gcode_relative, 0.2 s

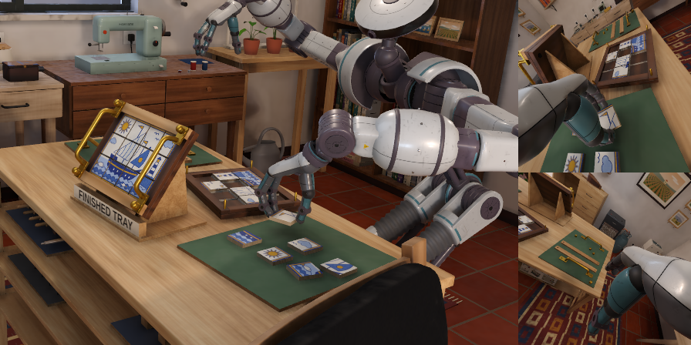R 560 -430 294, 0 -1 -100, 98 20 0, 119, tips 21 -14 152, 30 130 154, 6 130 155. L 664 427 63, 0 0 -100, -60 80 0, 54, tips 21 -21 153, 30 -95 155, 6 -95 154. Base. Camera 1341 1846 693, -37 -87 -32, -93 36 8

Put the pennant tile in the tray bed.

T2 G91 G1 X8.6 Y-28.5 Z-0.6 A-0.1 B0.0 C7.3 S39.4
